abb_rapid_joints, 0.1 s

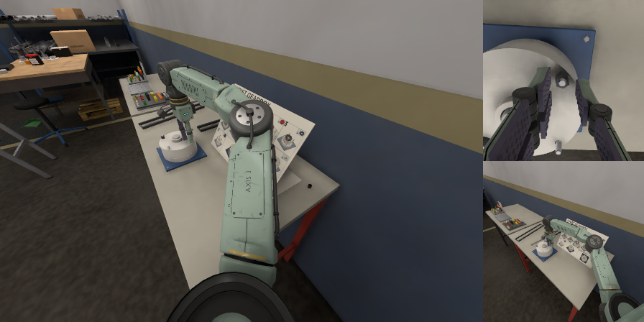R joints 20 111 -95 61 111 -96 103, 845 128 102, -1 0 -100, -88 -47 1, 24. Torso joints 613. Base. Head -8 42. Camera 239 -12 490, 73 -10 -67, -14 -99 0
MoveAbsJ [19.8,110.9,-94.8,60.6,110.8,-96.4,102.9], vmax, fine, tool0;
g_MoveTo 24.3;
Set_torso [613.5];
Set_base [0.0,0.0,0.0];
Set_head [-8.0,42.1];

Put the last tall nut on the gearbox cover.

MoveAbsJ [22.1,112.4,-92.8,63.4,111.5,-97.8,102.2], vmax, fine, tool0;
Set_base [0.1,0.0,0.0];
